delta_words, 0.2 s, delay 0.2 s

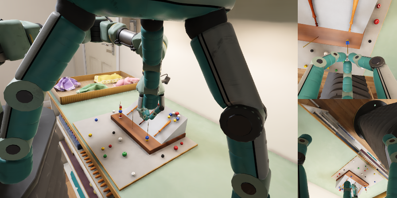R -3 88 116, 0 100 0, -79 0 62, 142, tips 0 -82 147, 71 41 147, -71 41 147. L 19 307 545, 0 100 0, 98 0 -21, 7, tips 0 11 146, 10 -5 146, -10 -6 146. Base. Camera 448, 3 41 91, 100 -7 0

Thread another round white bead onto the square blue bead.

R right 0 L right 1 down 7 away 2 tipaway 0 close 7t500498499i497502498m503502499 B500500500
